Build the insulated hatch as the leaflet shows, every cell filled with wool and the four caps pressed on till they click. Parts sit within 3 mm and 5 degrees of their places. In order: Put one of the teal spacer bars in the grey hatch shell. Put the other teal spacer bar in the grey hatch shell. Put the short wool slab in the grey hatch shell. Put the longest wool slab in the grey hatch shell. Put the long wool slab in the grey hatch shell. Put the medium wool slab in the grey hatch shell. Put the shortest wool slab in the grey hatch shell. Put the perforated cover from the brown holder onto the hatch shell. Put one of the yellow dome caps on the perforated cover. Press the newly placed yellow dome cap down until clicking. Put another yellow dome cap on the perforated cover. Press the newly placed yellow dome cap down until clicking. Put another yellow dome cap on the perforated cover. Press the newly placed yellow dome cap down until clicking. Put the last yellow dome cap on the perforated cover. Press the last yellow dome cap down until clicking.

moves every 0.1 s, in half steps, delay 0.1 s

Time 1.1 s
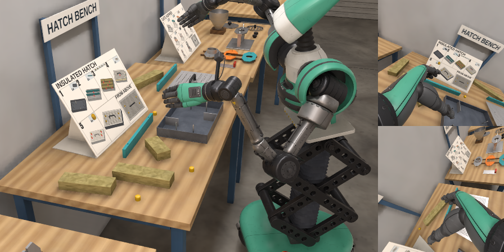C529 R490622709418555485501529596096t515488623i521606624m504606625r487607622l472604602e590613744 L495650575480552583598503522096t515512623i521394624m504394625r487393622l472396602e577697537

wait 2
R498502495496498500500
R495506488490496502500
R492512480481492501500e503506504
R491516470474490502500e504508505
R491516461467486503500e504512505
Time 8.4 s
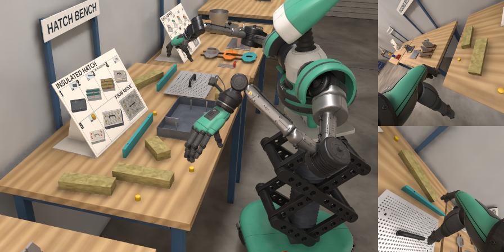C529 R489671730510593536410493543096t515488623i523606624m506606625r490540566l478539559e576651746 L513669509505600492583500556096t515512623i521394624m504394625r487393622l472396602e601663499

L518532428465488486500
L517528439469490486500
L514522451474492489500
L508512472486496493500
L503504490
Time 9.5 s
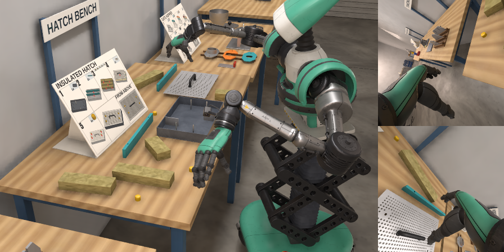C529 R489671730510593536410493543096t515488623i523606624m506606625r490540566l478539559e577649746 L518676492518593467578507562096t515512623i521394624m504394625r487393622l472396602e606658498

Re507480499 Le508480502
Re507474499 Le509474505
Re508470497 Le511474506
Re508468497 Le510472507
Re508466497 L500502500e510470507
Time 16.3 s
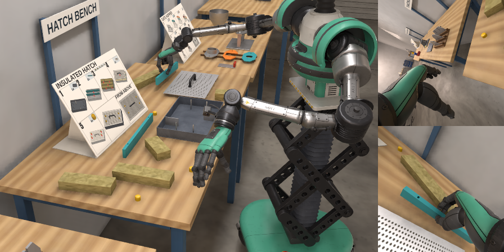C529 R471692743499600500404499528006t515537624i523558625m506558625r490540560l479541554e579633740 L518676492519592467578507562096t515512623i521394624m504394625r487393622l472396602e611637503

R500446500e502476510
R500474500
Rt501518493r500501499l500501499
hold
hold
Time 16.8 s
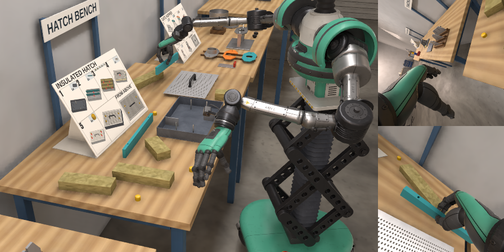C529 R471683743499600499404500528006t515537624i523558625m506558625r490542557l478541552e580629742 L518676492519592467578507562096t515512623i521394624m504394625r487393622l472396602e611637503

Rr499501499l500500499
hold
hold
R506496472
R512492443503500499500
R518490415
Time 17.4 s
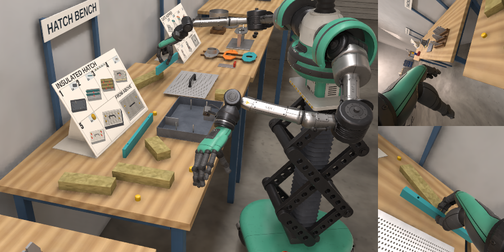C529 R472682739499600499404499528006t515537624i523558625m506558625r490542556l478541551e580629742 L518676492519592467578507562096t515512623i521394624m504394625r487393622l472396602e611637503

R523488401503498499500
R523488392
R523488392
R521488391500498500500
R520488393503498499500
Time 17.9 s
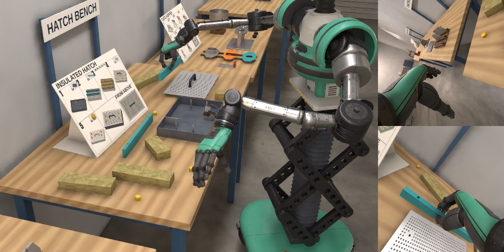C529 R477680713499600501404499528006t515537624i523558625m506558625r490542556l478541551e579632741 L518676492519592467578507562096t515512623i521394624m504394625r487393622l472396602e611637503

R521492391
R523494392e468522470
R523496392503498499500
R521496391
R521502391
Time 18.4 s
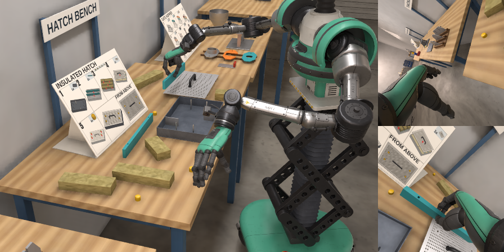C529 R483678686499600504404498526006t515537624i523558625m506558625r490542556l478541551e571639732 L518676492519592467578507562096t515512623i521394624m504394625r487393622l472396602e611637503

R518502392502500501500
R518504392
R521506391e459524436
R521508391503498499500
R520508393
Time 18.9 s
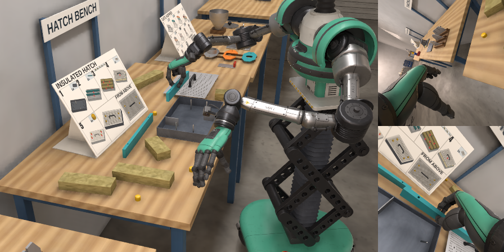C529 R488680657499600505404498526006t515537624i523558625m506558625r490542556l478541551e561646716 L518676492519592467578507562096t515512623i521394624m504394625r487393622l472396602e611637503

R518508392t501517494m500490495
R518510397502500501500
R515522420
R512532447
R506526476e498504483
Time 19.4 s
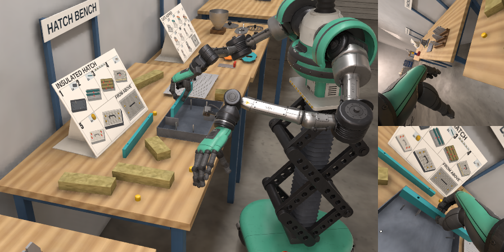C529 R492684633499600507403497526006t515536624i523558625m507558625r490542556l478541551e556651698 L518676492519592467578507562096t515512623i521394624m504394625r487393622l472396602e611637503

hold
hold
hold
hold
hold
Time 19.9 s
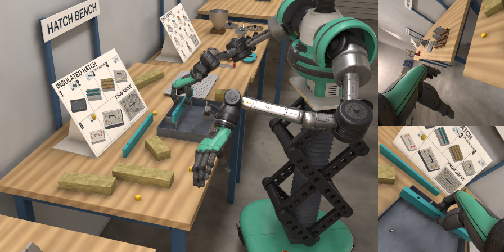C529 R492686631499600506403497526006t515536624i523558625m507558625r490542556l478541551e555651698 L518676492519592467578507562096t515512623i521394624m504394625r487393622l472396602e611637503

hold
R502508501504502500500
R504516502507504499500
R504514502
hold
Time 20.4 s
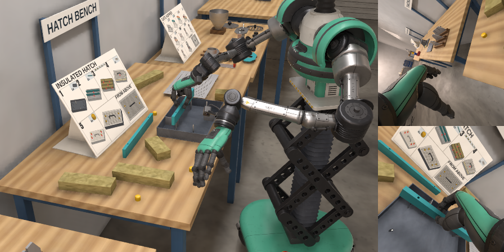C529 R493688631499600509404496527006t515536624i523558625m507558625r490542556l478541551e555652697 L518676492519592467578507562096t515512623i521394624m504394625r487393622l472396602e611637503

R502504501502500501500
R500504500
R500506500
hold
R500502500
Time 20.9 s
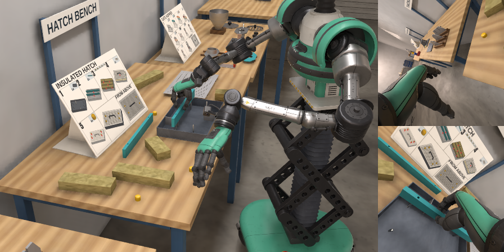C529 R493690631499599510404496527006t515536624i523558625m507558625r490542556l478541551e556652697 L518676492519592467578507562096t515512623i521394624m504394625r487393622l472396602e611637503

hold
R500502500i499492497m499489494
R502502501
R502504501
R500502500
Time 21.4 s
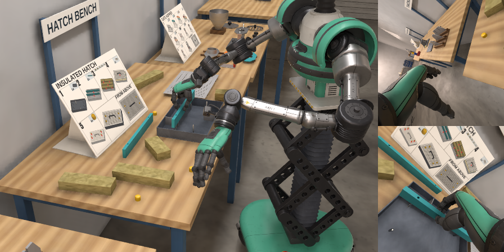C529 R493691632499599510404496527006t515536624i524558625m506558625r490542556l478541551e556652697 L518676492519592467578507562096t515512623i521394624m504394625r487393622l472396602e611637503

hold
hold
R500498500
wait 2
R500510500
R500522500503500499500
R502530501
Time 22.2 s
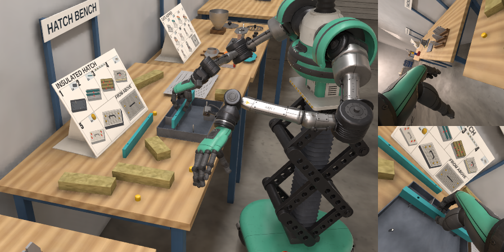C529 R493692631499599510404496527006t515536624i524558625m506557625r490542556l478541551e556653696 L518676492519592467578507562096t515512623i521394624m504394625r487393622l472396602e611637503

R500532500
R500530500
R500526500
R502520501
R500514500
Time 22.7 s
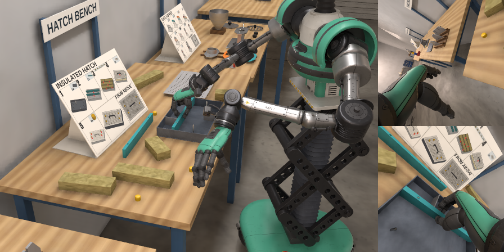C529 R493700632499599511404496527006t515536624i524557625m506557625r490542556l478541551e558655696 L518676492519592467578507562096t515512623i521394624m504394625r487393622l472396602e611637503

R500506500
hold
hold
hold
hold
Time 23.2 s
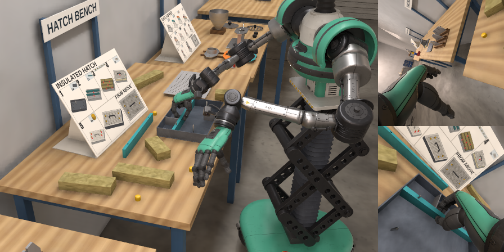C529 R493701632499599511404496527006t515536624i524557625m506557625r490542556l478541551e558655695 L518676492519592467578507562096t515512623i521394624m504394625r487393622l472396602e611637503

R500498500t501509497i499496499m500495497
R500496500t499500500i500499500m500499500
R500492500t500499500i500501500m500501500
R500488500t500499500i500502500m500501500
R500474500t500499500i500502500m500502500
R500460500t500498500i500503500m500503500
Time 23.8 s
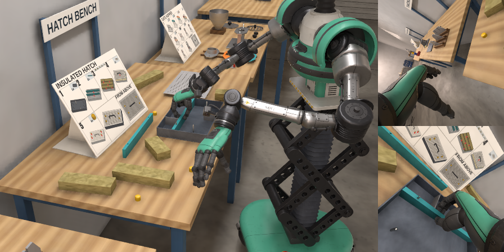C529 R493699632499599511404496527011t515533624i524560625m507560625r490542556l478541551e558655696 L518676492519592467578507562096t515512623i521394624m504394625r487393622l472396602e611637503

R500446500t500493500i500507500m500507500r500500503l500499503e486480506
R502440501m500507500r500499504
R500442500r501497504l501498506
R500452500r500499505
R500472500r500499505l500500503
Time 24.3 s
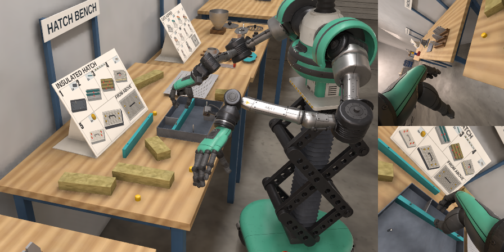C529 R493685632499599511404496527025t515527624i524567625m507567625r490540562l478539557e554651696 L518676492519592467578507562096t515512623i521394624m504394625r487393622l472396602e611637503

Rr500501503l500500502
Rr500500502
Rr500500502l501500501
Rl501500501
Lr500502500
Li501500500m501500500r500520501l501508504
Li502500500r501551487l503537506
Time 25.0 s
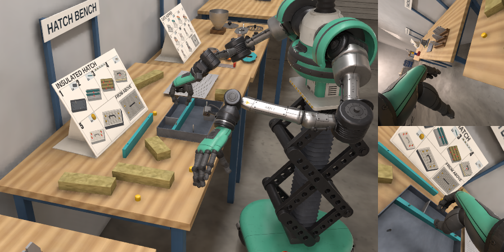C529 R493684632499599511404496527026t515526624i524567625m507567625r490540566l479539559e554650696 L518676492519592467578507562096t515512623i521394624m504394625r487400622l472398603e611637503

Li502500500m502500500r502561457l507560486
Lr502539448l506551460
Lr502513465l507523456
Lr501500486l501503473
Lr500500495l500500490
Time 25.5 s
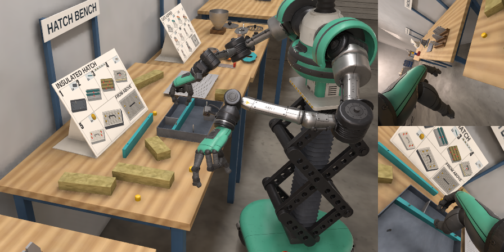C529 R493684632499599511404496527026t515526624i524567625m507567625r490540566l479539559e554650696 L518676492519592467578507562096t515512623i523394624m506394625r490460569l479461563e611637503

R501496503 Ll500499497
R500480513 Ll500500499
R499464531503502499500 Ll500500499
R496468563505504498500
R496480588506504497500
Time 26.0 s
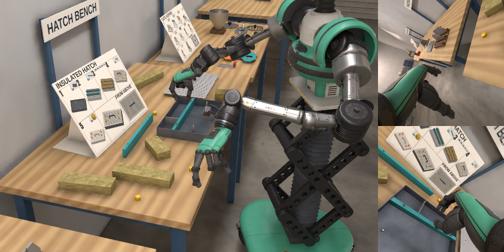C529 R493679638499599513404496528026t515526624i524567625m507567625r490540566l479539559e554649700 L518676492519593467578507562096t515512623i523394624m506394625r490460566l479461560e611637503

R497488605508506497500e519482571
R497488605508506497500e522478570
R497488605510506498500e525478568
R497490605510506498500e530478563
R497490605508506497500e532476560
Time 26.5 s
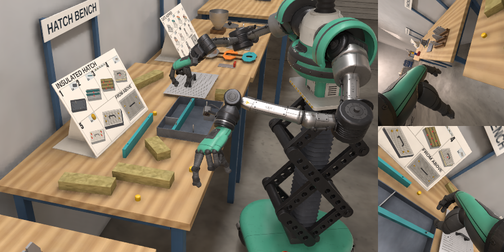C529 R492676666502598520406495533026t515526624i524567625m507567625r490540566l479539559e561644719 L518676492519592467578507562096t515512623i523394624m506394625r490460566l479461560e611637503

R495492604508506497500e533474558
R497496605509506496500e535472554
R497498605509506496500
R495496604510506498500
R497500605510504498500
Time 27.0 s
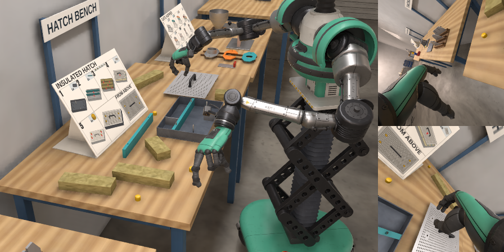C529 R491675693506596527407495537026t515526624i524567625m507567625r490540566l479539559e570637732 L518676492519592467578507562096t515512623i523394624m506394625r490460566l479461560e611636503

R497502605510504498500
R497504605508506497500
R495504604507506499500
R496504602507506499500
R496502588507504499500
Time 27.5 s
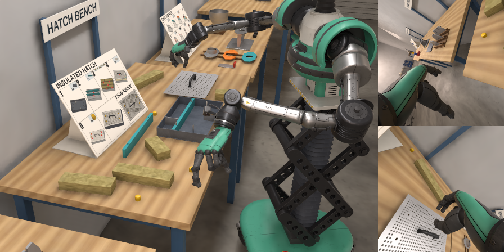C529 R490675720509594534409494541026t515526624i524567625m507567625r490540566l479539559e580629742 L518676492519592467578507562096t515512623i523394624m506394625r490460566l479461560e611637503

R498502569507504499500
R499500540
hold
hold
hold
